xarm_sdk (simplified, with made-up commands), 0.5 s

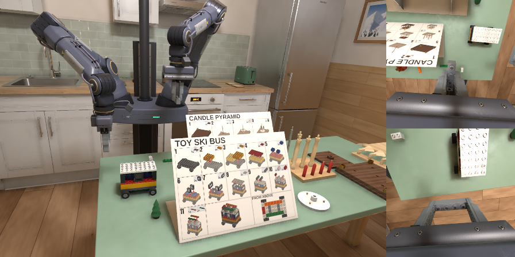R 492 -134 930, -1 0 -100, 99 10 -1, 63. L 433 128 1100, -1 0 -100, 10 -99 0, 14. Base. Camera 1311 20 1298, -92 19 -34, 18 98 6
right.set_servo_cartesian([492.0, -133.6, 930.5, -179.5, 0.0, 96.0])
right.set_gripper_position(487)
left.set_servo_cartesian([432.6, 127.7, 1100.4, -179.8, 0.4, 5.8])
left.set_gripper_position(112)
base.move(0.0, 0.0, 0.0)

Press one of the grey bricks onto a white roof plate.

right.set_servo_cartesian([491.3, -130.8, 931.3, -179.9, 0.2, 96.0])
right.set_gripper_position(411)
left.set_servo_cartesian([432.3, 130.3, 1099.8, -179.9, 0.4, 5.8])
left.set_gripper_position(0)
base.move(0.3, -1.5, 0.4)
